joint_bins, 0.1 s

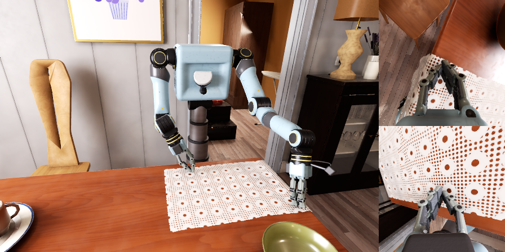R joints 13 0 105 28 -98 15, 478 -135 22, 24 46 -85, -7 -87 -49, 0. L joints 51 -1 43 8 -65 -157, 728 205 13, 43 -13 -89, 35 -89 30, 0. Torso joints 407. Camera 1190 -276 527, -91 16 -38, 17 99 2

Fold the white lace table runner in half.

128 127 127 127 129 127 0 128 128 127 128 129 128 0 128
